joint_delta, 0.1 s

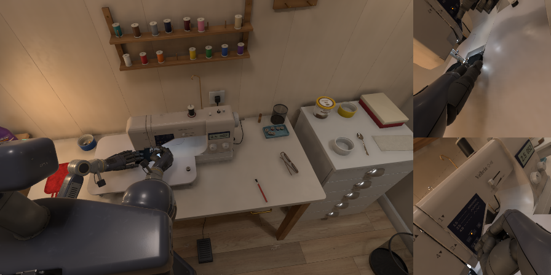R joints 24 -20 -34 115 -62 -31 134, 493 -168 913, 90 36 -24, 37 -93 -1, 0, tips 21 44 80, 17 48 124, 6 43 74, -10 40 66, -22 38 60. L joints 18 13 -36 98 33 -68 -37, 463 11 797, 14 -11 -98, -55 82 -17, 29, tips 56 -104 74, 27 -143 97, 4 -153 102, -18 -145 98, -40 -123 85. Torso joints 543. Base. Camera -173 -343 1749, 64 -5 -77, -12 -99 -4

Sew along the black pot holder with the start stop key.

R500501500500501499499500t500500500i500500500m500500500r500500500l500500500 L498506499494496496505498t500500500i499503503m500502501r500500500l500500500 B500500500
